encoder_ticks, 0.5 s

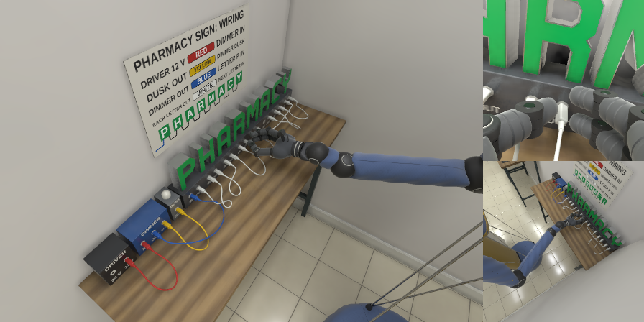R joints 0 22 -25 104 21 -26 100, 829 -228 891, 97 1 -26, 5 -99 14, 11, tips 0 -17 176, 15 15 178, -15 17 178. Torso joints 880. Base. Camera 427 470 1608, 38 -58 -72, -83 -56 1
2043,2303,1758,3227,2289,1756,3183,11,0,-17,176,15,15,178,-15,17,178,880,0,0,2048

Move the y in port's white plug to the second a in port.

2011,2220,1857,3229,2211,1772,3114,12,0,-18,176,15,17,178,-15,17,178,880,0,0,2048
